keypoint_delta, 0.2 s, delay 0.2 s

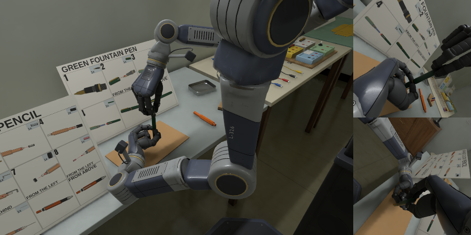R -74 436 617, 3 100 3, -55 5 -83, 4, tips 16 36 124, 24 56 125, 6 55 125, -9 41 58, -21 40 52. L -67 513 621, 72 -5 69, 68 -11 -72, 0, tips 17 -35 106, 19 -56 108, 6 -45 63, -10 -43 57, -20 -38 54. Base. Camera 611, 0 60 80, 100 0 0

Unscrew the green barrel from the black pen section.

R498500500485502498517500499t498510497i499495498m500496499r499501499l500501499 L499500499497500504503499497t502481490i503517487m500500501r500501500l501500500 B500500500
